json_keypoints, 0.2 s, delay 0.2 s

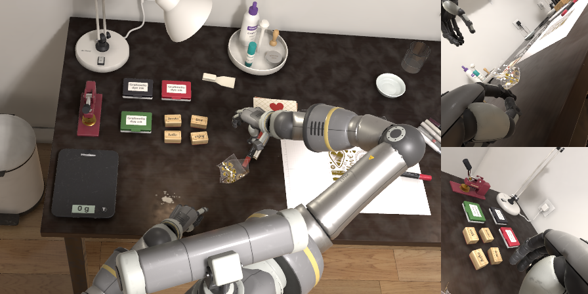R 503 -478 949, 14 -1 -99, 98 -15 14, 46, tips 12 10 105, 18 69 105, 3 69 105, -11 69 102, -23 71 92. L 457 -255 773, 6 -37 -93, -16 91 -37, 0, tips 27 -65 80, 25 -92 102, 5 -33 54, -8 -32 50, -18 -32 46. Camera -20 426 2360, 31 -48 -82, -72 -68 12
{"right": {"points": [486.7, -477.0, 1067.9, 471.0, -472.9, 944.5, 535.4, -482.7, 953.6], "thumb": [12.5, 10.2, 104.5], "index": [17.8, 68.6, 105.1], "middle": [3.1, 68.6, 105.1], "ring": [-10.7, 69.1, 102.1], "little": [-23.1, 70.6, 92.0]}, "left": {"points": [449.2, -210.3, 884.2, 455.0, -245.5, 769.2, 458.3, -263.8, 776.7], "thumb": [27.3, -65.5, 79.6], "index": [24.7, -91.7, 102.2], "middle": [4.6, -33.4, 53.6], "ring": [-8.4, -31.9, 49.6], "little": [-18.4, -31.7, 45.6]}}

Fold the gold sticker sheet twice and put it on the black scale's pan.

{"right": {"points": [489.7, -471.1, 1037.2, 445.9, -463.8, 920.9, 510.6, -475.7, 914.6], "thumb": [12.6, 9.9, 104.6], "index": [17.8, 68.8, 105.1], "middle": [3.1, 68.7, 105.1], "ring": [-10.7, 69.3, 102.1], "little": [-23.0, 70.7, 92.0]}, "left": {"points": [449.1, -210.3, 884.7, 455.0, -245.5, 769.7, 458.3, -263.8, 777.2], "thumb": [27.3, -65.7, 79.3], "index": [24.6, -91.7, 102.2], "middle": [4.1, -33.3, 53.5], "ring": [-8.4, -32.0, 49.4], "little": [-18.5, -31.1, 46.2]}}
